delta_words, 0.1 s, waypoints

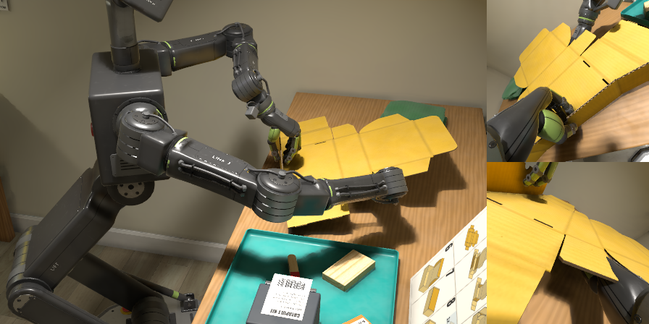R 306 918 1319, 0 98 21, 5 -21 98, 29, tips 56 104 74, 27 143 97, 4 153 102, -18 145 97, -40 124 84. L 94 836 1453, -4 100 0, -100 -4 8, 9, tips 16 -31 124, 25 -56 126, 4 -52 124, -12 -51 120, -28 -55 110. Base. Camera 1732, -1 50 86, 100 2 0

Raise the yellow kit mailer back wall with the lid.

R near 1 tipaway 0 close 1t499500500i500500501m500500500r500500500l500500500 L right 5 down 1 tipleft 1 open 35t500523499i502476500m500480501r500474502l501476500 B500500500
